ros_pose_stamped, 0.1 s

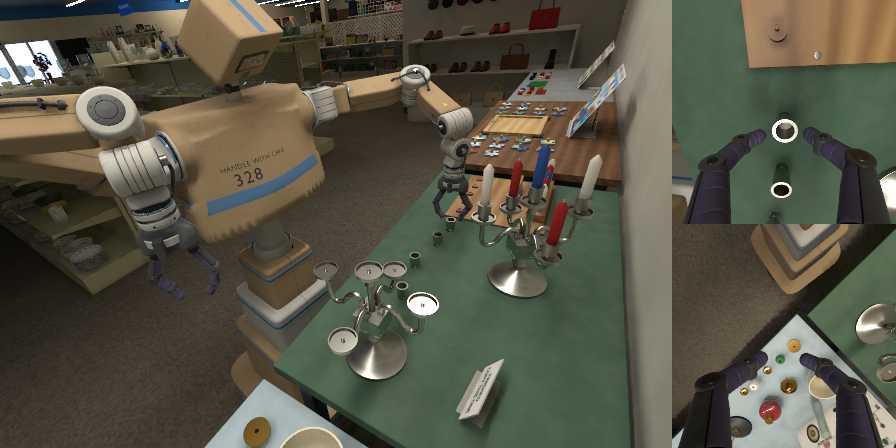R 288 -325 262, 0 0 -100, 62 78 0, 36, tips 0 -27 146, 0 26 146. L 388 457 49, 0 0 -100, 99 17 0, 42, tips 0 30 146, 0 -29 146. Base. Camera 803 -426 637, -63 57 -53, 72 69 -12
right_pose: {position: {x: 0.2880, y: -0.3249, z: 0.2617}, orientation: {x: 0.330, y: 0.944, z: 0.002, w: 0.002}}
right_gripper: {position: 0.0363}
right_thumb: {thumb_x: 0.0000, thumb_y: -0.0269, thumb_z: 0.1457}
right_index: {index_x: 0.0000, index_y: 0.0260, index_z: 0.1462}
left_pose: {position: {x: 0.3880, y: 0.4568, z: 0.0491}, orientation: {x: -0.644, y: -0.765, z: -0.002, w: 0.001}}
left_gripper: {position: 0.0422}
left_thumb: {thumb_x: 0.0000, thumb_y: 0.0302, thumb_z: 0.1455}
left_index: {index_x: 0.0000, index_y: -0.0286, index_z: 0.1459}
base: {forward: 0.0000, left: 0.0000, turn_left: 0.000}

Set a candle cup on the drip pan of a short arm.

right_pose: {position: {x: 0.2878, y: -0.3248, z: 0.2617}, orientation: {x: 0.331, y: 0.944, z: 0.002, w: 0.002}}
right_index: {index_x: 0.0000, index_y: 0.0265, index_z: 0.1461}
left_pose: {position: {x: 0.3891, y: 0.4562, z: 0.0365}, orientation: {x: -0.645, y: -0.765, z: -0.002, w: 0.000}}
left_gripper: {position: 0.0407}
left_thumb: {thumb_x: 0.0000, thumb_y: 0.0292, thumb_z: 0.1456}
left_index: {index_x: 0.0000, index_y: -0.0286, index_z: 0.1469}
base: {forward: 0.0000, left: 0.0001, turn_left: 0.000}
